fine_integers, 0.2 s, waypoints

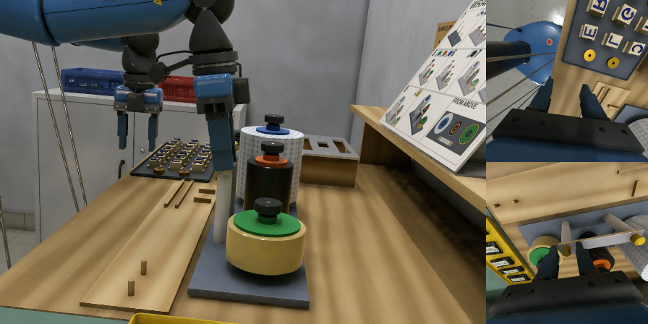R 467 -205 145, 18 0 -98, 1 100 0, 34. L 247 106 83, -1 1 -100, 99 10 -1, 52. Base. Camera 525 -860 303, -5 97 -24, 99 7 8
46685,-20470,14459,96,29618,-1,3418,24668,10560,8319,-21015,-23229,5,5215,0,0,0

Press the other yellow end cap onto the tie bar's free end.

46161,-20519,14932,95,29621,-1,3418,24662,10557,8341,-21031,-23194,13,5215,-6,-17,-2
